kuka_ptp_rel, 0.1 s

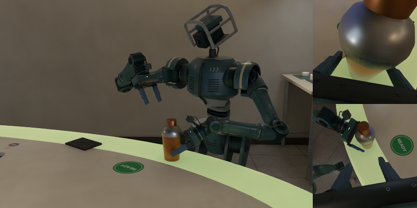R joints 81 30 -55 95 -88 89 -14, 495 -42 1156, 12 53 -84, 98 -22 1, 64. L joints 33 41 -42 107 -122 43 -6, 538 92 966, 58 -65 -50, -75 -66 0, 104. Torso joints 434. Base. Camera 1757 948 1516, -77 -59 -23, -61 80 -2

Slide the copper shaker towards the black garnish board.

; hold
